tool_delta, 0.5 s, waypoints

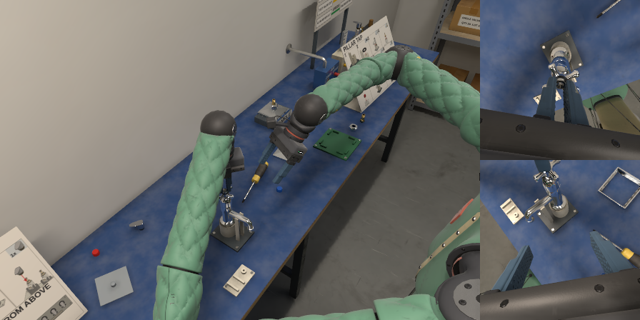R 63 747 757, -52 82 -24, -41 1 91, 80. L -68 755 697, 1 100 -2, 97 0 23, 12. Base. Camera 965, -2 68 73, 100 3 0

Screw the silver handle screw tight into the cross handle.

R500500500 L500500500500500500494 B500500500
